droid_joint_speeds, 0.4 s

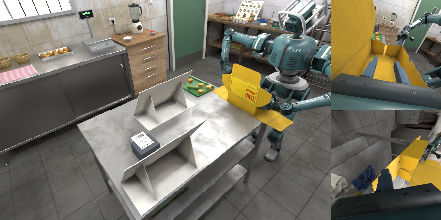R joints 55 100 -86 130 -46 23 -9, 339 -258 851, 42 70 -58, -11 67 73, 0. L joints 79 43 -104 87 -1 49 -110, 467 31 899, -11 -98 -16, -99 11 -1, 46. Torso joints 317. Base. Camera 1557 526 1634, -46 -65 -60, -79 61 -6

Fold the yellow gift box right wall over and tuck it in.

[-0.20, -0.21, -0.23, -0.10, 0.01, -0.53, 0.00, 1.00, 0.00, 0.00, 0.00, 0.00, 0.00, 0.00, 0.00, 0.58, 0.000, 0.000, 0.000, 0.000]
